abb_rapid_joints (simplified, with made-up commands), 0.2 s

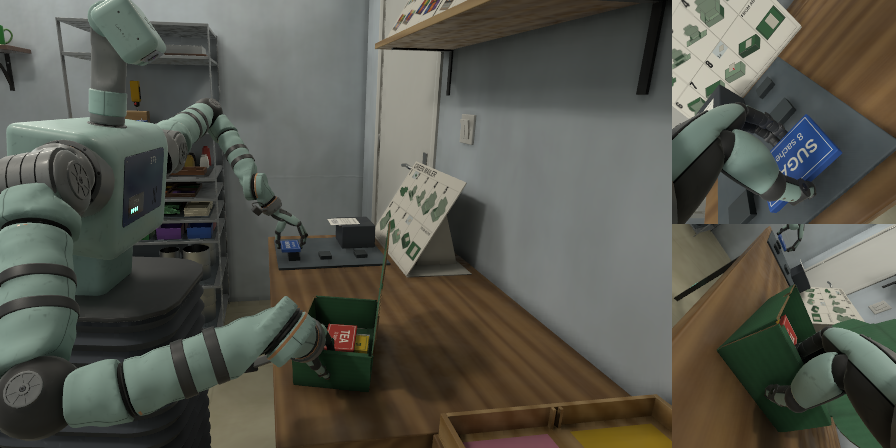R joints 20 45 -11 103 107 -74 -50, 477 -219 837, 33 21 -92, 10 96 26, 7, tips 12 29 104, 17 49 105, 4 50 105. L joints 3 109 -35 134 32 -44 108, 352 407 849, 0 0 -100, -99 -17 0, 50, tips 13 -7 105, 18 -70 106, 4 -70 105. Torso joints 230. Camera 490 -896 1276, 0 96 -27, 100 1 2
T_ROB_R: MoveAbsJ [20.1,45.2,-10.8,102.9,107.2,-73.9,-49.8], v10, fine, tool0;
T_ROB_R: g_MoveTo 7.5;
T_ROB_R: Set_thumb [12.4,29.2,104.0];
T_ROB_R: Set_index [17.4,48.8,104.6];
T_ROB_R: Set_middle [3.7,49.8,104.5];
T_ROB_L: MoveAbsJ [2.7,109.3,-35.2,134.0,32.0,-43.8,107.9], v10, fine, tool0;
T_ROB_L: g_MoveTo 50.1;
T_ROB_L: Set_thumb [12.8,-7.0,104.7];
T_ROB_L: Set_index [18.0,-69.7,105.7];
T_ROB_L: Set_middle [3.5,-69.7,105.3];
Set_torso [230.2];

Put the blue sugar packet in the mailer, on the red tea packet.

T_ROB_R: g_MoveTo 0.0;
T_ROB_R: Set_thumb [12.8,32.1,103.2];
T_ROB_R: Set_index [17.3,47.7,104.5];
T_ROB_R: Set_middle [3.8,48.4,104.1];
T_ROB_L: MoveAbsJ [3.2,109.9,-34.8,134.9,33.3,-44.5,107.9], v40, fine, tool0;
T_ROB_L: g_MoveTo 35.3;
T_ROB_L: Set_thumb [13.1,-21.4,103.6];
T_ROB_L: Set_index [17.8,-60.6,105.2];
T_ROB_L: Set_middle [3.6,-63.4,104.1];
